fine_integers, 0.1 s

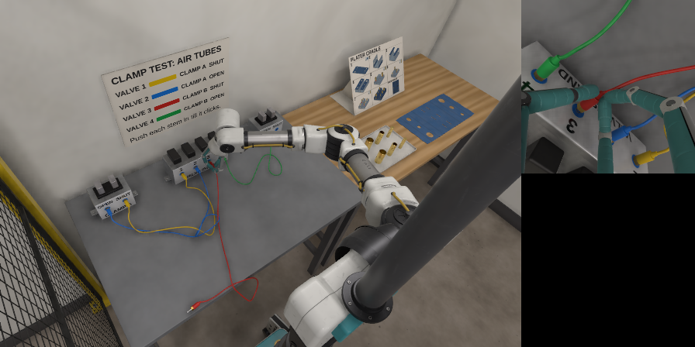R 704 -108 916, 23 9 -97, -35 94 0, 5, tips 0 -18 198, 2 0 200, -6 -1 200. Base. Camera -47 306 1955, 47 -42 -78, -59 -81 8
70376,-10841,91588,-5106,28516,668,459,0,-1826,19848,203,49,19971,-561,-120,20020,0,0,0

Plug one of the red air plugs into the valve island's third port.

70738,-10900,91523,-5088,28533,666,1387,0,-916,19559,-1248,-744,19265,1287,-763,19220,-7,-21,-1
